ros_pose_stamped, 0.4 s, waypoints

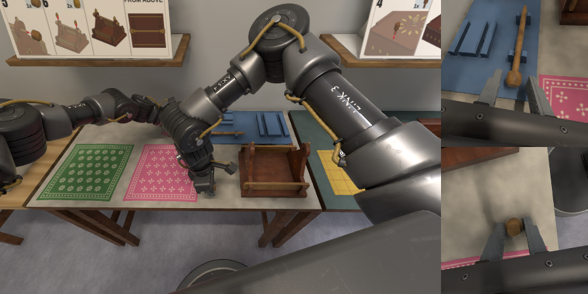R 395 -63 15, -4 -16 -99, -96 26 0, 30. L 644 -47 49, -4 -78 -62, -93 26 -26, 39. Base. Head -15 50. Camera 125 -20 548, 62 -17 -77, -26 -97 0
right_pose: {position: {x: 0.3954, y: -0.0627, z: 0.0154}, orientation: {x: 0.605, y: -0.792, z: 0.051, w: 0.068}}
right_gripper: {position: 0.0300}
left_pose: {position: {x: 0.6441, y: -0.0466, z: 0.0495}, orientation: {x: 0.497, y: -0.750, z: 0.348, w: 0.261}}
left_gripper: {position: 0.0390}
base: {forward: 0.0000, left: 0.0000, turn_left: 0.000}
head: {pan: -0.262, tilt: 0.873}

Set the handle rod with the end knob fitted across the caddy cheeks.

right_pose: {position: {x: 0.3952, y: -0.0624, z: 0.0152}, orientation: {x: 0.604, y: -0.792, z: 0.052, w: 0.067}}
right_gripper: {position: 0.0166}
left_pose: {position: {x: 0.6471, y: -0.0519, z: 0.0333}, orientation: {x: 0.498, y: -0.750, z: 0.348, w: 0.261}}
head: {pan: -0.261, tilt: 0.871}
